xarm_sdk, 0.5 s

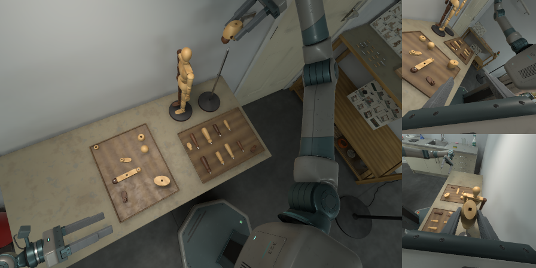R 569 -585 522, 32 67 -66, 89 -45 -2, 46. L 578 164 235, -49 -78 -39, -65 2 76, 94. Base. Camera 415 5 1028, 8 -37 -93, -84 -53 14
right.set_servo_cartesian([568.8, -584.7, 521.7, -178.0, -48.4, 61.7])
right.set_gripper_position(308)
left.set_servo_cartesian([578.4, 164.2, 234.6, 117.2, -31.2, -46.8])
left.set_gripper_position(623)
base.move(0.0, 0.0, 0.0)

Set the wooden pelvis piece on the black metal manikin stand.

right.set_servo_cartesian([564.5, -600.0, 493.6, -180.0, -45.1, 63.3])
right.set_gripper_position(242)
left.set_servo_cartesian([579.0, 163.7, 234.7, 117.1, -31.2, -46.8])
